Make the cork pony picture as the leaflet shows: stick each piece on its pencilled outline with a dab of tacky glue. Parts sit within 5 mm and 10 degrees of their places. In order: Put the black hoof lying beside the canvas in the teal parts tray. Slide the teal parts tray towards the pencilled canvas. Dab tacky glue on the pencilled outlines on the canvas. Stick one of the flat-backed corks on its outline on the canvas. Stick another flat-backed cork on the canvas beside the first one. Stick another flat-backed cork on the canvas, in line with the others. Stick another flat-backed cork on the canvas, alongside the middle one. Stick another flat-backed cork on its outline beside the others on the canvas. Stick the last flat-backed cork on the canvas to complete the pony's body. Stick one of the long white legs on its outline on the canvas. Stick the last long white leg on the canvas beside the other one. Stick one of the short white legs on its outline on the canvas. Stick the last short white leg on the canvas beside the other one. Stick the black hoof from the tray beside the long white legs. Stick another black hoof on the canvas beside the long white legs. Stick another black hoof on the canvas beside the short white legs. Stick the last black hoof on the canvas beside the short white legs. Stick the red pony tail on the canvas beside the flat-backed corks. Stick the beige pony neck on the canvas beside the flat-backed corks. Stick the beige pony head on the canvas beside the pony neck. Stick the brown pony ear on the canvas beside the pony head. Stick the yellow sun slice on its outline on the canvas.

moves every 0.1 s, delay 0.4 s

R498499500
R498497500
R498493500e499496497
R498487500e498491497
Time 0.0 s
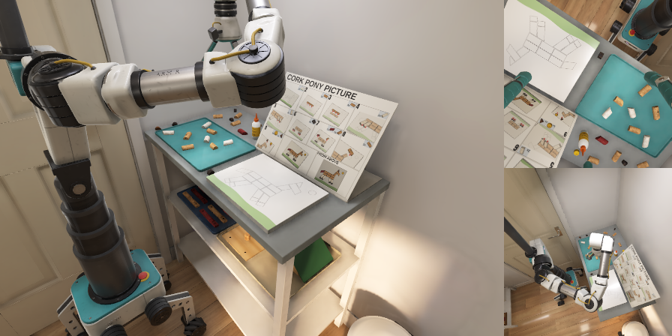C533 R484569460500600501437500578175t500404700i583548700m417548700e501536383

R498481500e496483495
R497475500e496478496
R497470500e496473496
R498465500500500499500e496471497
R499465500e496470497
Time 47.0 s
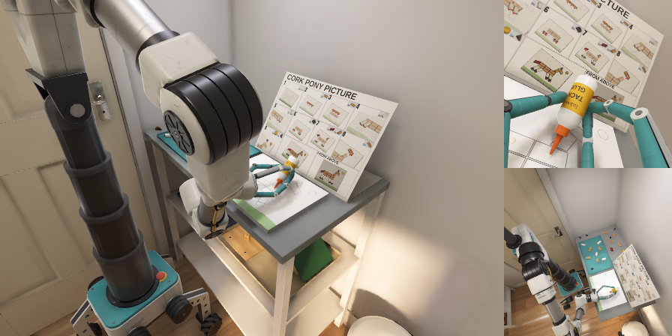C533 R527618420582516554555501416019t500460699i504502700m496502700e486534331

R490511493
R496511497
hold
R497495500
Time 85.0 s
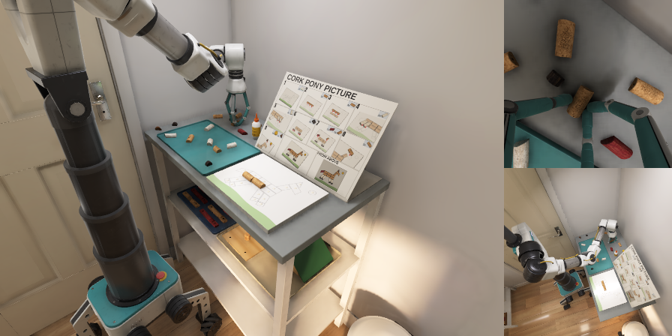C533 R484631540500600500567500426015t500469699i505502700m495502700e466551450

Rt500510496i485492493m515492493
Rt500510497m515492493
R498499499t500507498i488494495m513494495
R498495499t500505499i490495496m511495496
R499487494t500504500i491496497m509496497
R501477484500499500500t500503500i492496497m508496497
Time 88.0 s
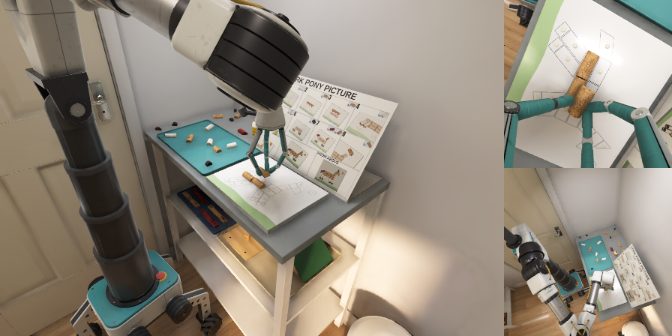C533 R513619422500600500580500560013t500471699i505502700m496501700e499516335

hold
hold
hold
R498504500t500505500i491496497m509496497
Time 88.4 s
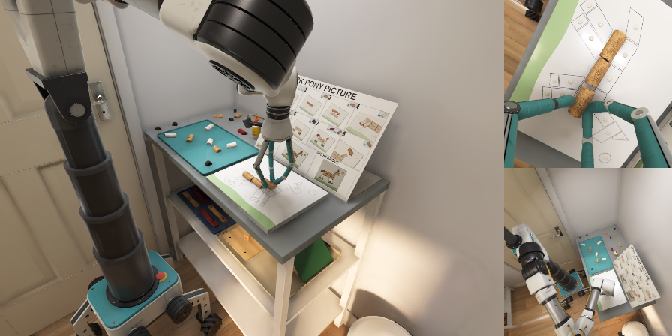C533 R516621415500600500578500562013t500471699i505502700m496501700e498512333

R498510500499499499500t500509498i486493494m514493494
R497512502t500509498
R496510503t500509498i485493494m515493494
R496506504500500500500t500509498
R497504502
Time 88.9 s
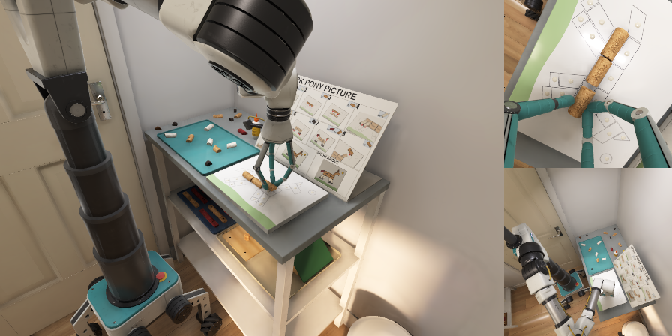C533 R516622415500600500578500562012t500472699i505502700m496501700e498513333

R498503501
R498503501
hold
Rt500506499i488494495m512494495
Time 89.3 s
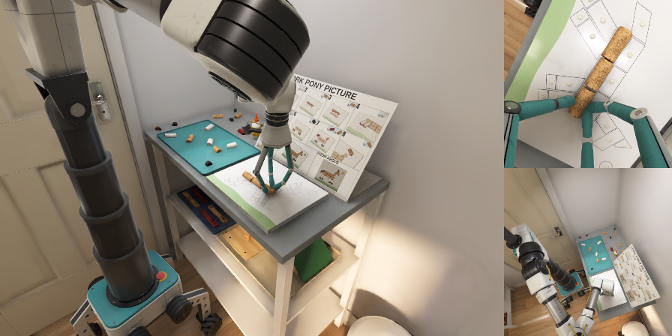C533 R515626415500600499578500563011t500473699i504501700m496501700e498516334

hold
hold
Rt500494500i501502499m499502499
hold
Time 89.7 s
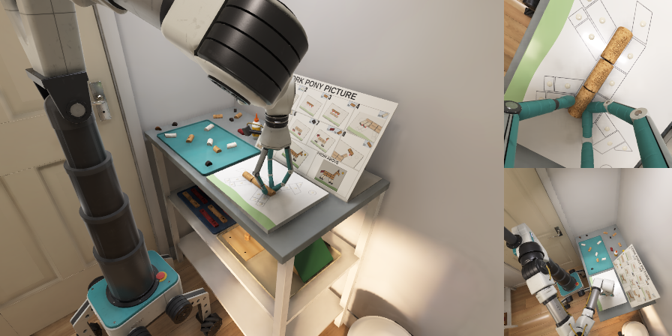C533 R515627416500600499578500562011t500472699i504501700m496501700e498517335

Rt500493501
R499499500t500493500m500501500
Rt500494500
Rt500495500
Rt500497500
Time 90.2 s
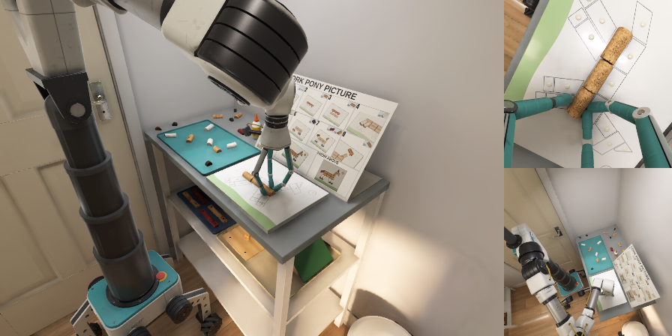C533 R515627416500600499578500562018t500466699i506503699m494502699e498517335

Rm500502501
hold
hold
R500494501m500503501
R501489503
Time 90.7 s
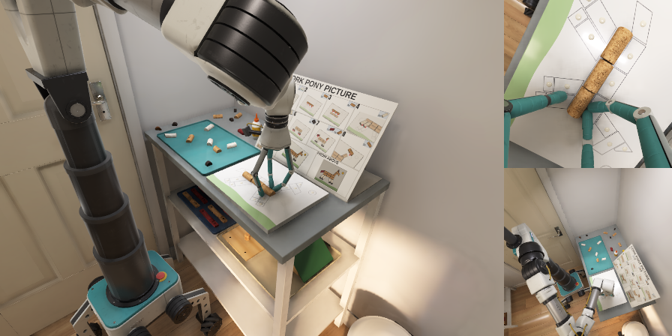C533 R515627416500600499578500562024t500458699i506503699m494503699e498517335

R500481509
R497476518500498500500m500499499
R492475533500493500500m500498499
R487477549500485500500
R482479563500473500500
R480479571500461500500
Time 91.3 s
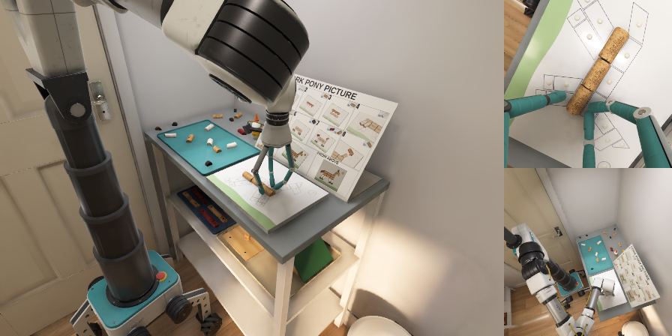C533 R515625416500600500578500562025t500458699i506503699m494505701e498517335

R479480573500450499500
R479480573500444499500
R479480571500440499500
R480480571500439500500
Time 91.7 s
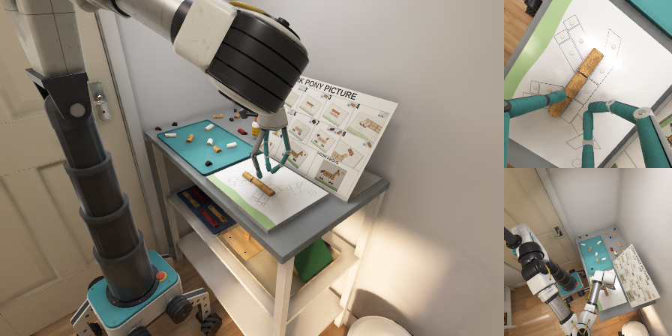C533 R513618429500600500569500572024t500458699i506503699m494504700e500524342

R481480570500439500500
R482480569500439500500
R481479569501439500500
R481479569501439500500
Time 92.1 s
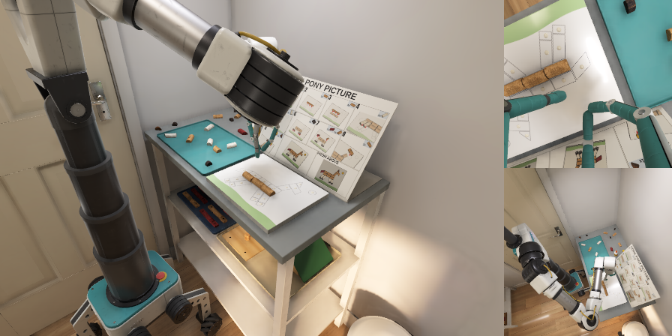C533 R507612452500600500519500598024t500458699i506503699m494504700e503536362

R481480569501439500500
R481481569501439500500
R483484570501439500500
R485489571501439500500
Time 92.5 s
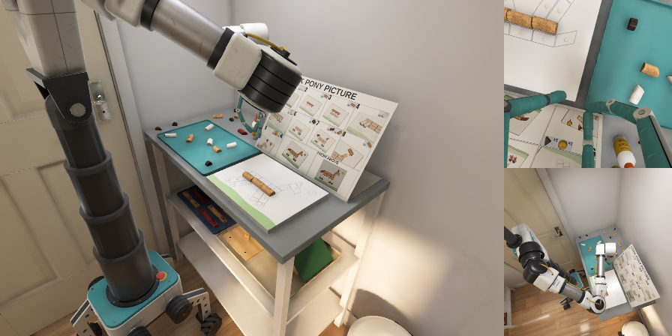C533 R501605477500600500447500585024t500458699i506503699m494504700e507538390

R491500570501439499500
R498511568501439499500
R507526563501440499500
R515537557501444499500
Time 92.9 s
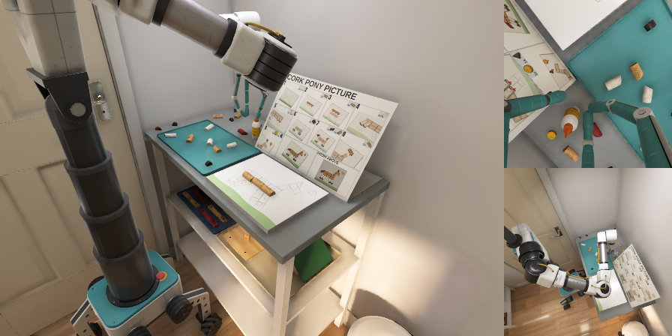C533 R496600499499600500406499534024t500458699i506503699m494504700e506534412

R520546548501453499500
R522548541501463499500
R519546531502475499500
R515540524502485499500
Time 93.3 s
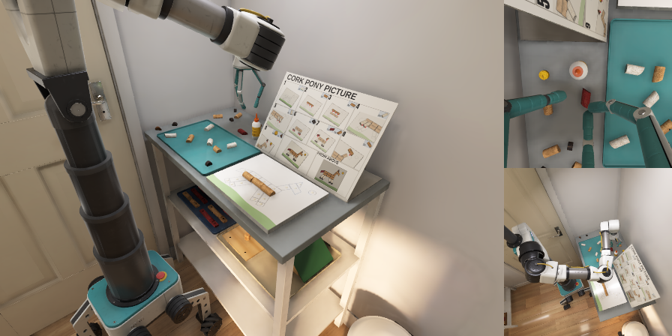C533 R495603519499600500403499476024t500458699i506503699m494504700e502530428

R509531514
R505522507
R501512502
hold
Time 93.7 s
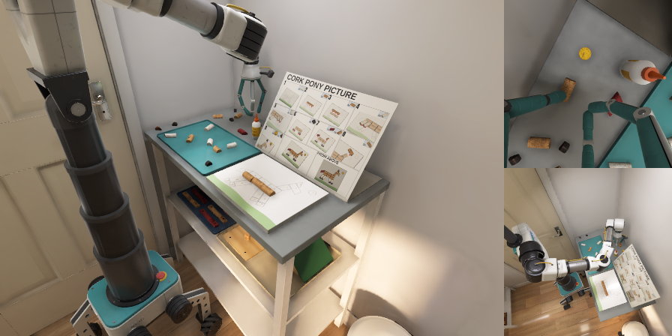C533 R502619535498600499425498434024t500458699i506503699m494504700e490530446

R499501500
hold
hold
hold
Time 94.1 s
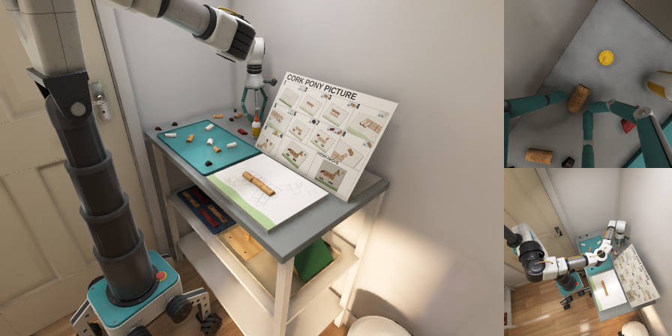C533 R504626538499600500427499431024t500458699i506503699m494504700e486532449

hold
hold
R498499499
hold
hold
R498498499
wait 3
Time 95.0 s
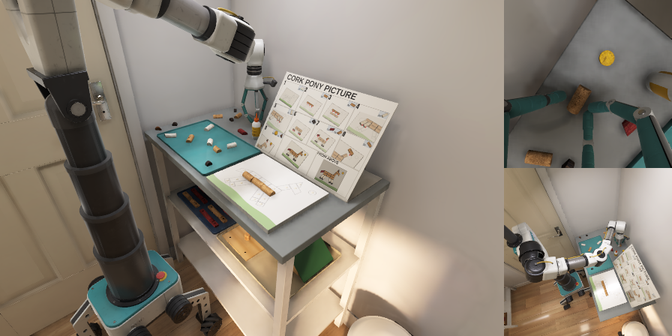C533 R504627538499600501427500431024t500458699i506503699m494504700e486532449

R498507500t500505500i496498500m504497500
R497514500
R497516500500499500500t500505500
R497512500t500505500
Rt500505500
R498503499t500505500
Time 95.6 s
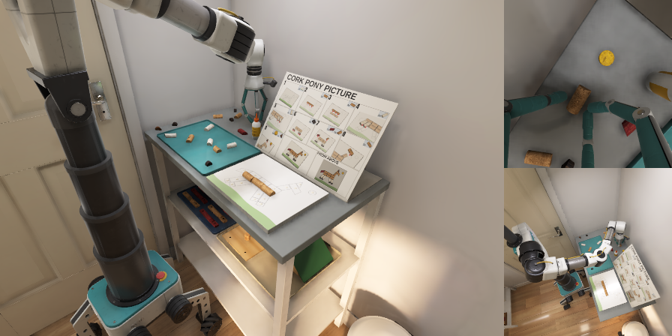C533 R504629538499600501427500431020t500462699i505502700m494502701e485533449

R499503499t500505500
Rt500505500
Rt500501500m503499499
Rt500505499i491496497m509496497
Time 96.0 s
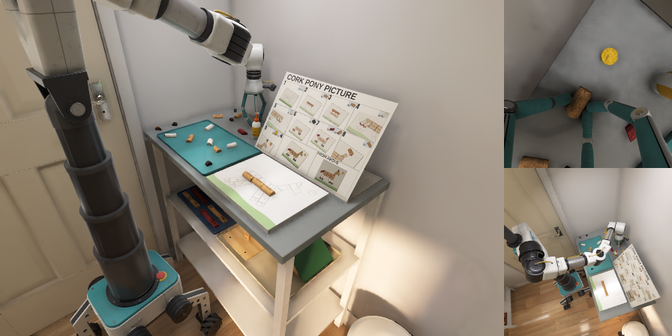C533 R503631538499600501428500431016t500467700i505502700m495502700e484533450

Rt500509497i486493494m514493494
Rt500511497i484492493m516491493
hold
Rm516491493
R498500499t500507499i487493495m513493495
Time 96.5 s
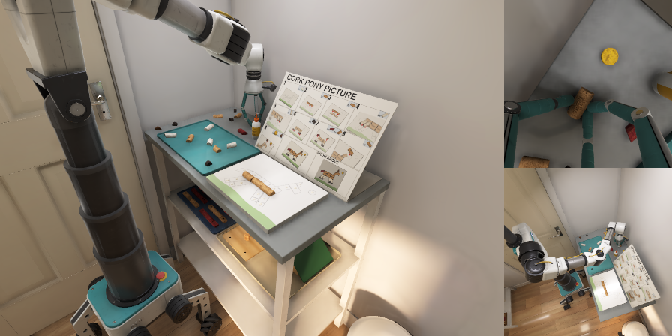C533 R503631538499600501428500431014t500471700i505502700m495502700e484533450

R498495498t500506499i489495496m511494496
R495487494t500505499i490495496m510495496
R488477486t500504499i491496496m509496496e524494479
R477470473500501500500i492497497m509496497
R465469458t500503499m508496497
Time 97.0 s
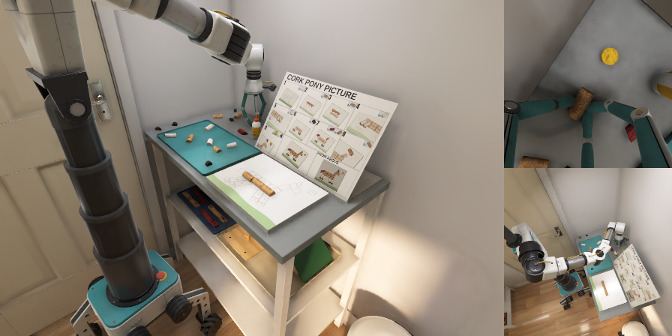C533 R503631538499600501428500431012t500472699i504501700m496501700e484534450

R457471444i493497497m508497497
R454473434499502501500t500503500
R459477425499503501500i493497498m507497497
R471482419
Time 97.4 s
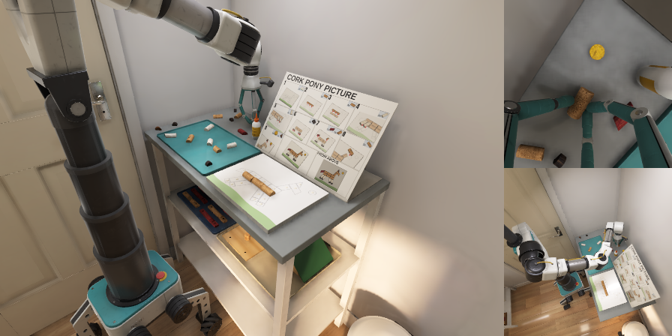C533 R499625533500600501428500431012t500471699i504501700m496501700e490533444

R487489414499503501500
R504495412499503501500t500503499
R517500412499503501500
R526502413499503501500i494498497
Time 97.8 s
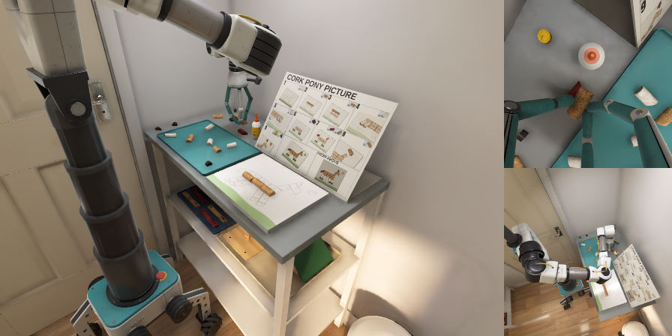C533 R487617513500600501426501433013t500471699i505501700m496501700e501534424

R530503414499503500500
R532504415499503500500
R531504416
R531504417500502500500
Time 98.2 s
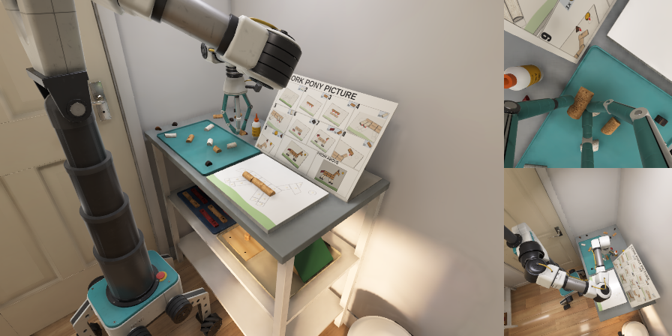C533 R489616482499600501424500435013t500471699i505501700m496501700e510532392

R529503421500502500500
R526502428500502500500
R522502439
R517505451499501500500
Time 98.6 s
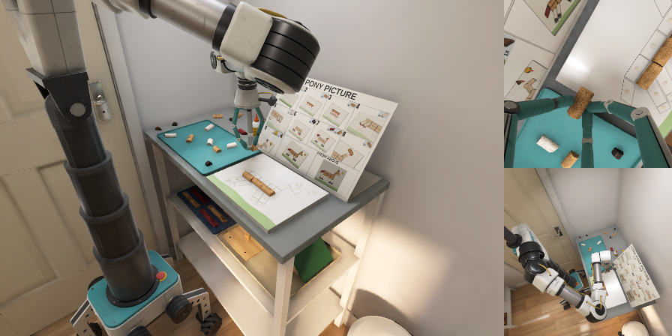C533 R499617458499600501422500437013t500471699i505501700m496501700e511527372

R513507465
R507509478
R503508489
hold
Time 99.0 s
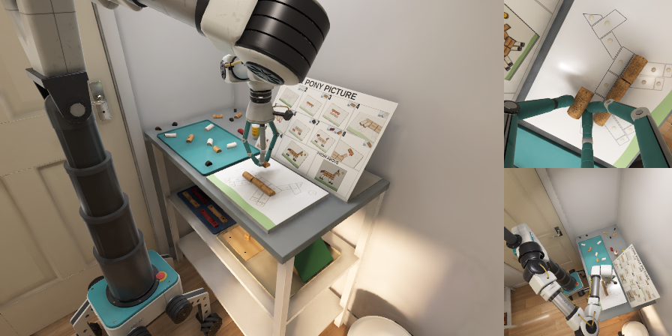C533 R507618436499600501421500439013t500471699i505501700m496501700e508516350

R499502499
hold
hold
hold
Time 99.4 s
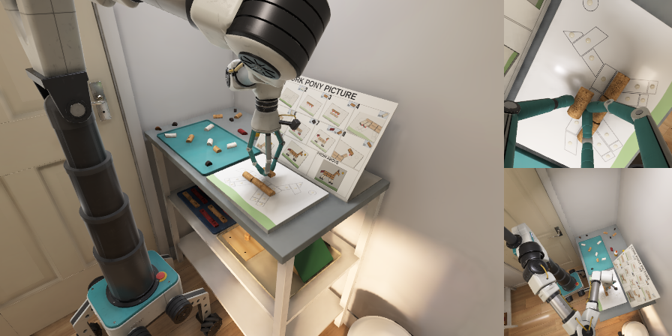C533 R510622428499600501421500439013t500471699i505501700m496501700e506512344

hold
hold
R499499501
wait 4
R498506500t500507499i489495496m511495496
R498514500501501501500t500509498i486493494m514493494
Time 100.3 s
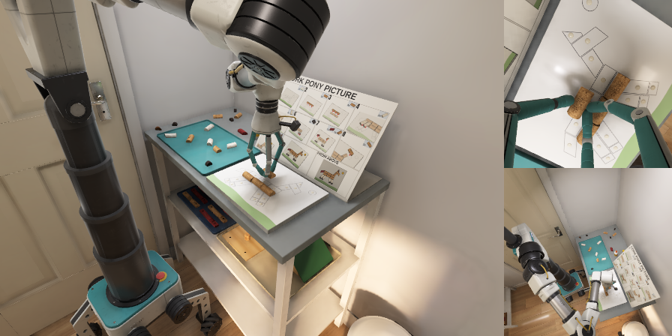C533 R510622429499600501421500439013t500471699i505501700m496501700e506513344

R498516500
R498513500i486493494m514493494
R498507501t500505499i489495496m511495496
R498503500
hold
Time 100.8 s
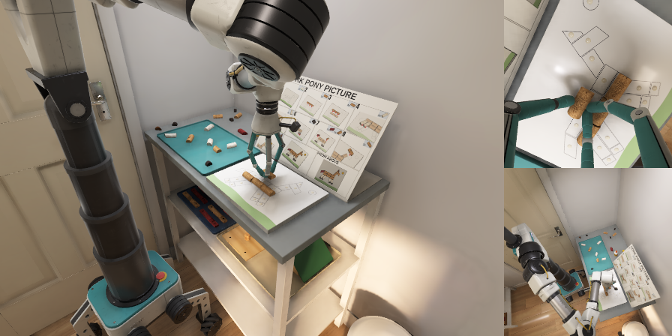C533 R510624429499600501420499439011t500472699i504501700m496501700e506514345

Rt500506499i488494495m512494495
Rt500508498i486494494m513493494
Ri485493494m514493493
Rt500493501i502502499m498502499
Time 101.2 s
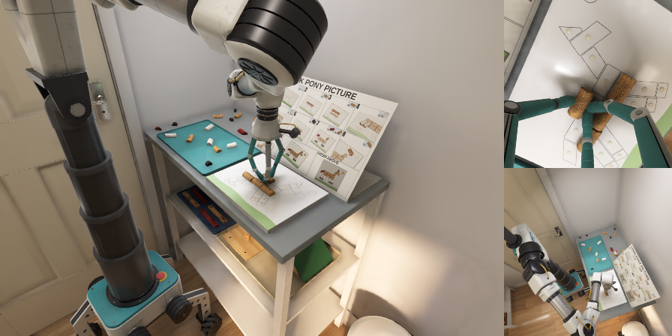C533 R510627429498600502420499440012t500472699i505501700m496501700e505515345

Rt500492501
Rt500492501m498502499
Rt500493501i503503501m496503501
Rt500492501m497502501
Rt500493501
Rt500494500i503502500
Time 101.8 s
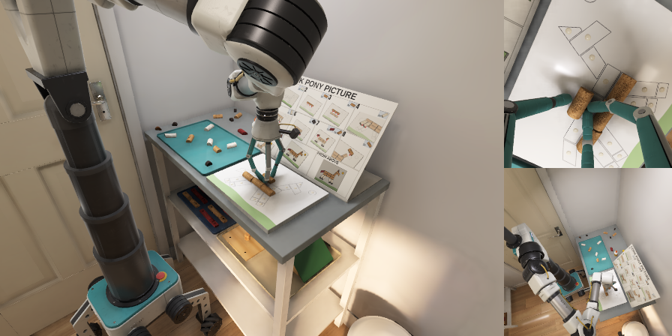C533 R510627429498600502420499440018t500466699i506503699m494503699e505515345

Rt500496499i504502500
hold
Rt500497499i501500501m498501500
Ri499499501m498502500
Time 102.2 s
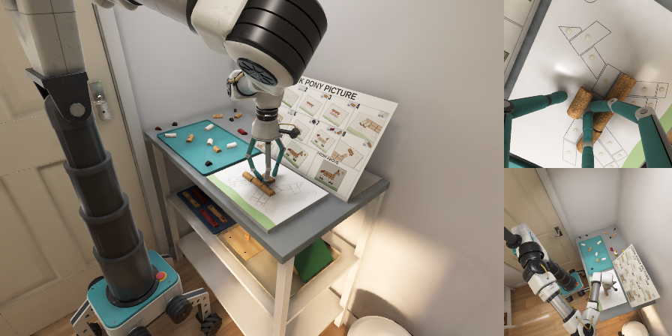C533 R510627429498600502420500440028t500458700i509505699m491505700e505515345

Rt500499500i497499501
Ri497498500m500500499
Rm501499500
R498499501i499499500
R498492500
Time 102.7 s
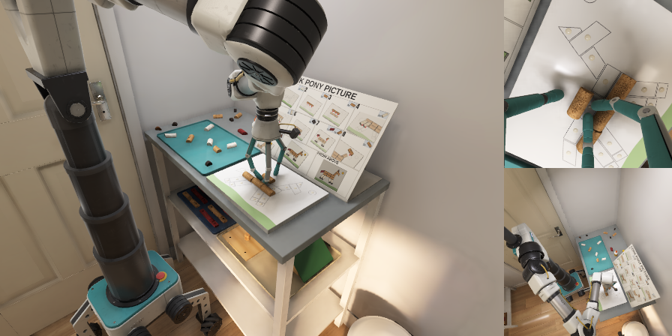C533 R510627429498600501420499440033t500454699i509506700m490506699e505515345

R500485501
R508483507500499499500
R517486514
R524492521499498499500t500499500e508503517
R526498522e509505521
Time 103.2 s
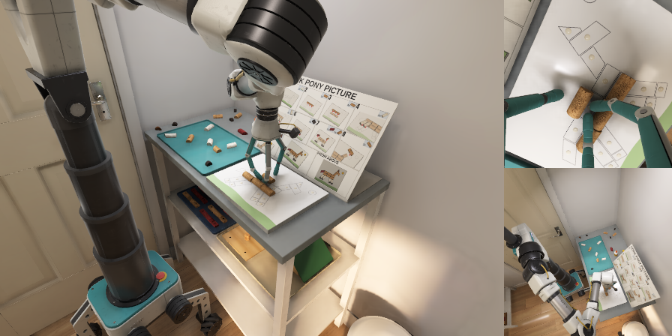C533 R510626429498600501420499440031t500454699i508505700m491505700e505515345

R519507516
R509513508
R499513500
R493508495
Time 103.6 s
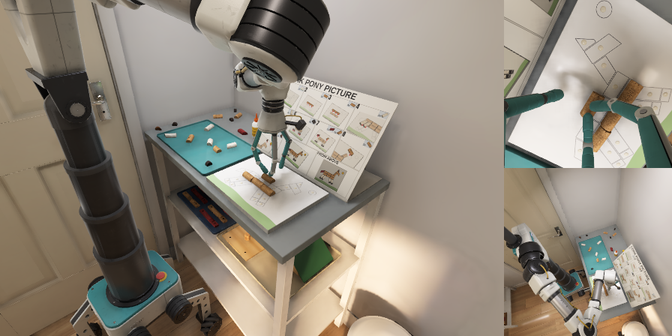C533 R516623433499600501421500439032t500453699i508505700m491505700e507514347

R491503494
R490500493
R491499493
R492499494
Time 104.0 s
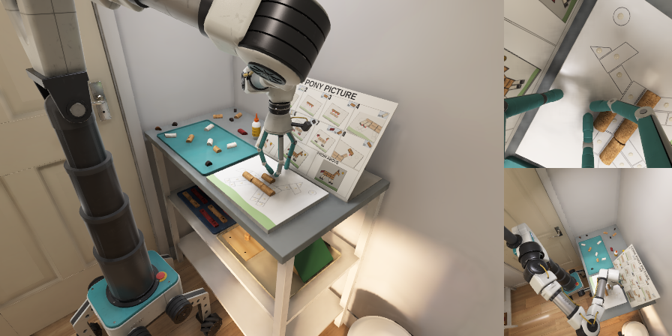C533 R519627435499600500421499438032t500453699i508505700m491505700e508517352

R492499495
R493499496
R494499496
Rm500501500
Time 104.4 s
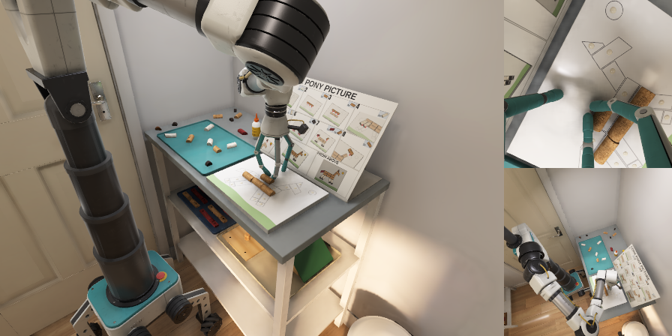C533 R517627433499600500421500438032t500453699i508505700m491505700e508516350

hold
R498498499m500502500
R501495502m500501500
R503492504
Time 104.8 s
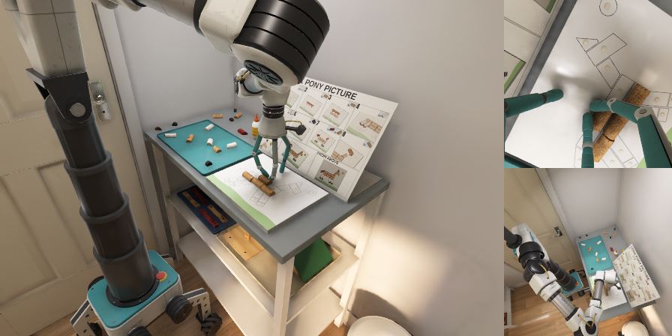C533 R515627432499600501421500438031t500453699i508504700m491505700e507516349

R507487504m500499500
R510485504
R515486501
R517489499
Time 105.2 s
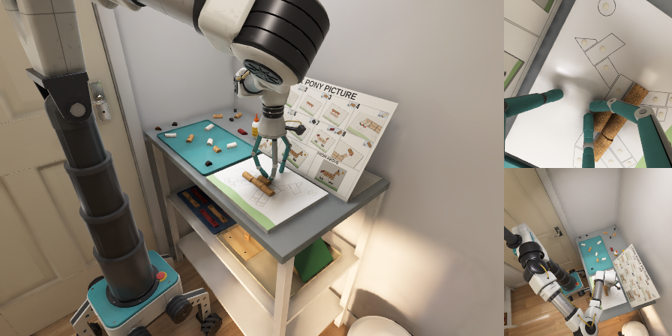C533 R515626432499600500421500438032t500453699i508504700m491506700e507515349

R514493498
hold
hold
hold
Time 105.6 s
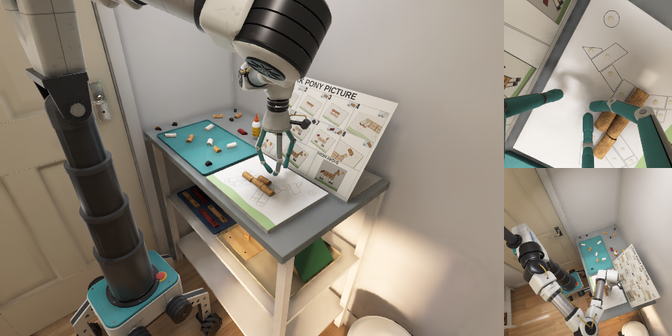C533 R519623433499600500421500438031t500453699i508504700m491505699e508514349

hold
R496498505
R492498511
R486497523500499500500
R480496534500498500500
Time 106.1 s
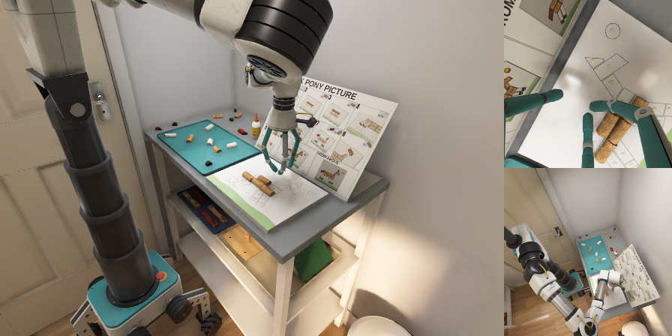C533 R522622433499600500421499438031t500453699i508504700m491505699e508513349

R471494549500496500500
R464493561500495500500
R458492570500492500500
R455491576500489500500
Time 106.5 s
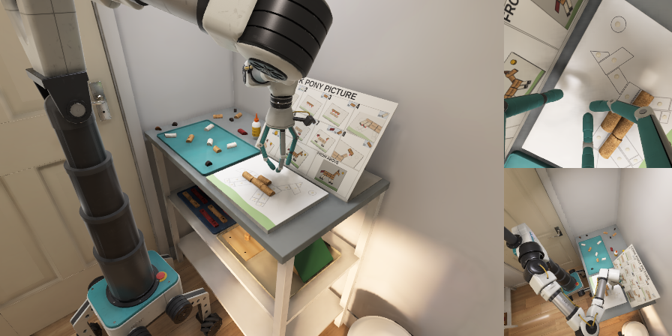C533 R520621436499600500421500438031t500453699i508504700m491505699e508514351

R453491578500487499500e504523572
R453491579500486499500
R453490580500486499500
R453489581500486500500
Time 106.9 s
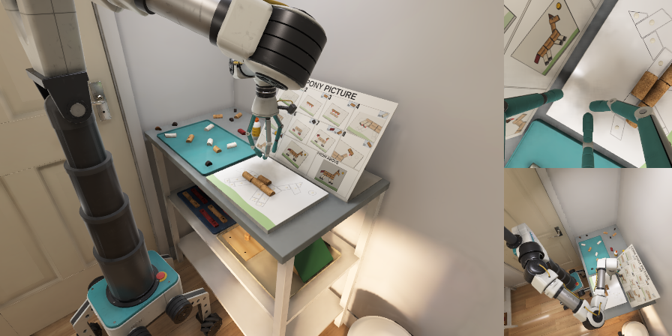C533 R507619458499600500427499432031t500453699i508504700m491505699e511524369

R453490581500486500500
R454492582500486500500
R455497582501486500500
R456500583501486500500
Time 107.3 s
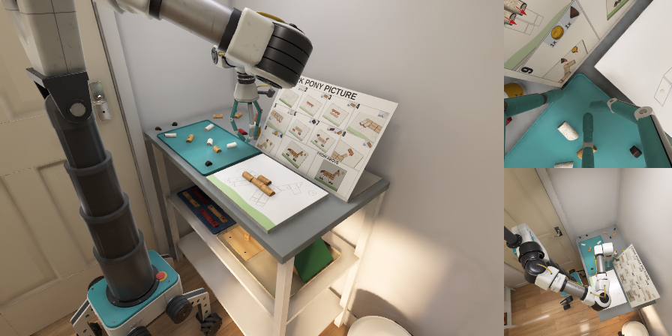C533 R494617480499600500436499423031t500453699i508504700m491505699e511529388

R459505584501486500500
R462508584501487500500
R464511583501487499500
R466512581501488499500
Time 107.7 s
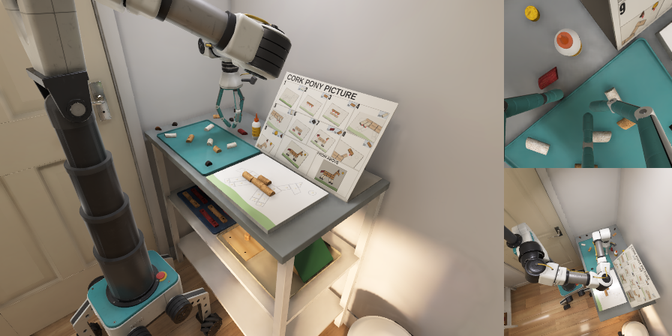C533 R480615506499600499449499414031t500453699i508504700m491505699e505533415

R469512574501490499500
R473511566501493499500
R478512554
R482513542
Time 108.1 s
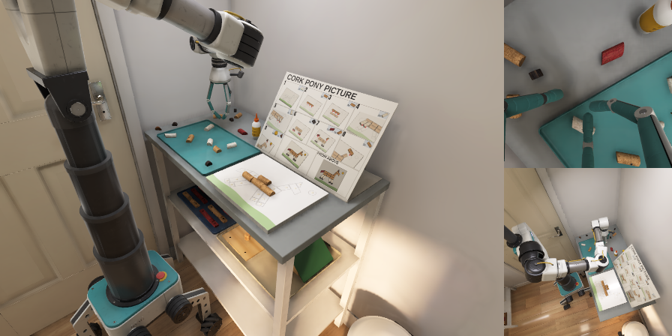C533 R468618533498600499462498407031t500453699i508504700m491505699e491533441

R489513526
R493511514
R497508504
hold
